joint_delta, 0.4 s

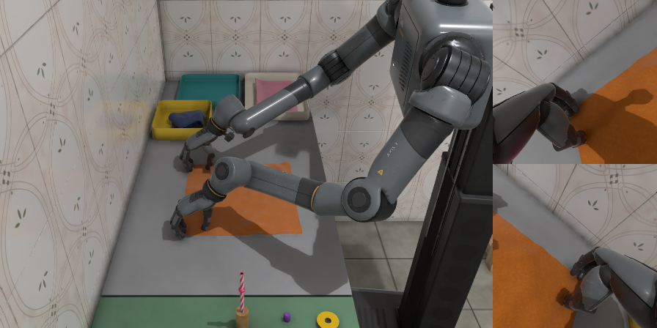R joints 32 24 -49 66 16 -44 44, 660 -134 836, 0 0 -100, 99 13 0, 38, tips 16 20 123, 26 74 124, 6 74 124, -15 74 121. L joints 22 19 -40 74 -2 -55 56, 623 145 836, 1 1 -100, -99 -13 -1, 38, tips 17 -19 123, 26 -74 124, 6 -74 124, -15 -74 121. Torso joints 793. Base. Camera 380 1099 1734, 8 -81 -58, -99 -10 0

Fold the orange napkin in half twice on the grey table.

R493502500503496503502490t501506500i500496500m500495500r500491500 L494500499502496501502490t500494500i500505500m500505500r500507500
